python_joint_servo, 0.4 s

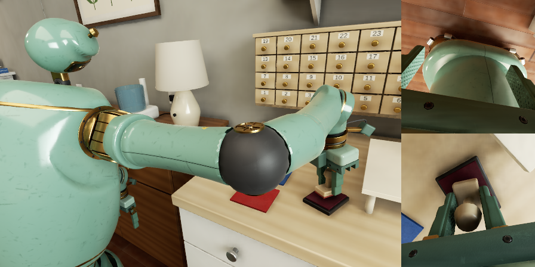R joints 75 100 -58 96 121 -98 63, 428 -614 848, 12 -8 -99, -58 -81 -1, 31. L joints 5 13 -43 118 43 -124 88, 286 88 535, 0 0 -100, 0 -100 0, 110. Torso joints 152. Camera -144 -673 1212, 73 57 -37, 58 -81 -9
right.servo_j([1.306, 1.748, -1.005, 1.668, 2.111, -1.705, 1.095])
right.gripper.move(0.031)
left.servo_j([0.080, 0.220, -0.749, 2.067, 0.750, -2.168, 1.531])
left.gripper.move(0.110)
torso.move(0.152)

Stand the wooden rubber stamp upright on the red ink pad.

right.servo_j([1.297, 1.747, -1.026, 1.671, 2.091, -1.664, 1.082])
right.gripper.move(0.000)
